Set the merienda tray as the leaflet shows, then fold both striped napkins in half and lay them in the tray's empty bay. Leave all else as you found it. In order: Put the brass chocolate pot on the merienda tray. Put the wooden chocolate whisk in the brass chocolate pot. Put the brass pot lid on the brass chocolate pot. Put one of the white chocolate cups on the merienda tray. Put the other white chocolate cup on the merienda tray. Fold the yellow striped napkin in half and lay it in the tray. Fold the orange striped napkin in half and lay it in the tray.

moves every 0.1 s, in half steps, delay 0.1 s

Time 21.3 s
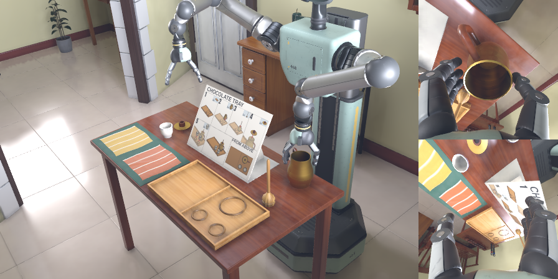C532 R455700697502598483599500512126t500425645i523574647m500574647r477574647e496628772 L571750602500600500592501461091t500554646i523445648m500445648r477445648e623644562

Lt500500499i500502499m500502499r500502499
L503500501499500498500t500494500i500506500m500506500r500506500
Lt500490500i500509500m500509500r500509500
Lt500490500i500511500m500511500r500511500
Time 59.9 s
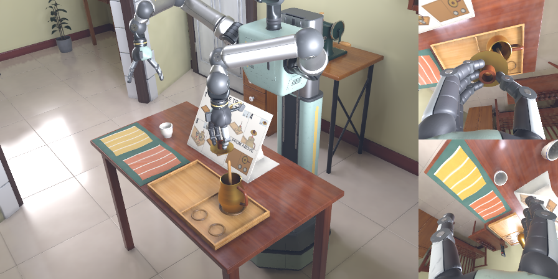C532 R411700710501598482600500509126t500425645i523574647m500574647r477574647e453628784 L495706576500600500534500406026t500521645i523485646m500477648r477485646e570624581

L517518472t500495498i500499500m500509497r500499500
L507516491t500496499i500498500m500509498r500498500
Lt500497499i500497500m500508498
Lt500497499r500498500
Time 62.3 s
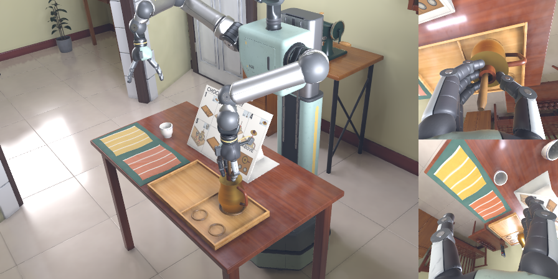C532 R411700710501598483600500509126t500425645i523574647m500574647r477574647e454628784 L500736568499600502534502406027t500522645i523485646m500477647r477484646e572641572

Lt500493498i500501500m500511497r500501500
Lt500491497
Lm500511497
L502498499r500501500
Lm500512497
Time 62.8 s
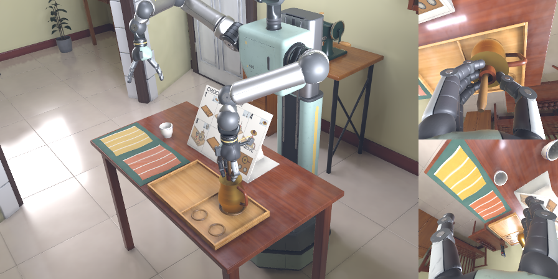C532 R411700710501598483600500509126t500425645i523574647m500574647r477574647e453628784 L500736568499600502534502406026t500521645i523485646m500478647r477485646e572641572

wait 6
Lt500494499m500509498
Lt500498500m500503500
Lt500501500m500499500
Li500499500r500499500
Lt500501499i500498500r500498500
Lt500501500m500499500
Lt500504500i500496500m500497500r500496500
Lt500507500i500490501m500493500r500490501
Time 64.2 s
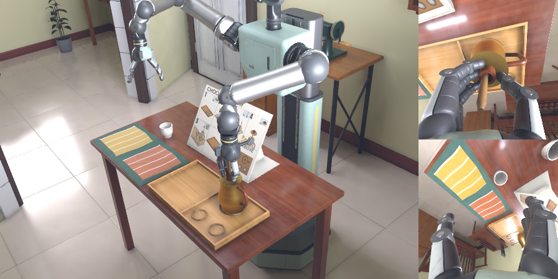C532 R411700710501598483600500509126t500425645i523574647m500574647r477574647e454628784 L500736568499600502534502406030t500523645i523484646m500475648r477484646e572641572

Lt500509500i500487501m500492499r500487501
Li500489501m500495499r500489501
Li500493500m500499499r500493500
hold
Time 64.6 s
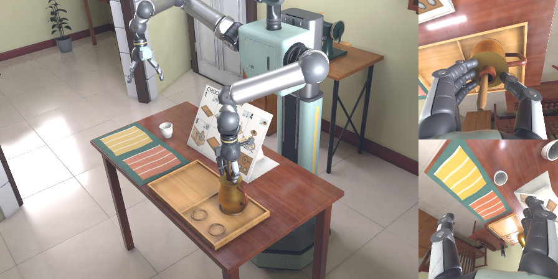C532 R411700710501598483600500509126t500425645i523574647m500574647r477574647e454628784 L500736568499600502534502406046t500531645i523472647m500468647r477472647e572641572

hold
hold
L503496501
L503484503
L507472506497500499500t500501500i500498500m500499500r500498500
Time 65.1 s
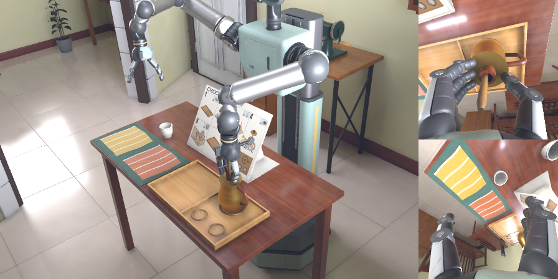C532 R411700710501598483600500509126t500425645i523574647m500574647r477574647e454628784 L500735568499600502534502406046t500533645i523469646m500469647r477469646e572641572

L514466514
L523466521t500502500
L533474530500502500500t500504500i500497500m500497500r500497500
L538488537500504500500t500502500i500499500m500499500r500499500
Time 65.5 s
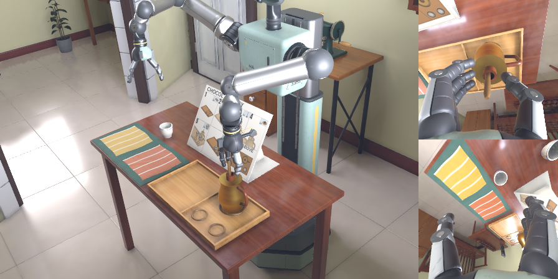C532 R410700710502598483600500509126t500425645i523574647m500574647r477574647e454628784 L503729572499600500534500406048t500534645i523468646m500468647r477468646e576638572

L530502549500504500500t500504500i500496500m500496500r500496500
L515512556500504500500t500501500i500499500m500498500r500498500
L503516552499504498500t500505500i500495500m500495500r500495500e484498502
L493516543501504497500t500502500i500499500m500499500r500499500e474496504
